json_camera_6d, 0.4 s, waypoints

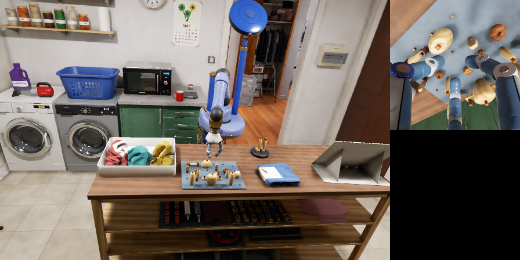R 101 143 1403, -7 90 44, 46 42 -78, 34, tips 0 -25 147, 22 13 147, -22 13 147. Base. Camera 860, 7 -90 -44
{"arm": {"position": [0.101, 0.143, 1.403], "rotation": [0.887, -0.145, 0.439, 0.457, 0.421, -0.784], "gripper": 0.034, "thumb": [0.000, -0.025, 0.147], "index": [0.022, 0.013, 0.147], "middle": [-0.022, 0.013, 0.147]}, "base": [0.000, 0.000, 0.000]}

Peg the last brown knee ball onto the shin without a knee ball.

{"arm": {"position": [0.017, 0.184, 1.367], "rotation": [0.925, -0.107, 0.364, 0.373, 0.430, -0.822], "gripper": 0.034, "thumb": [0.000, -0.025, 0.147], "index": [0.022, 0.013, 0.147], "middle": [-0.022, 0.013, 0.147]}, "base": [0.000, 0.000, 0.000]}
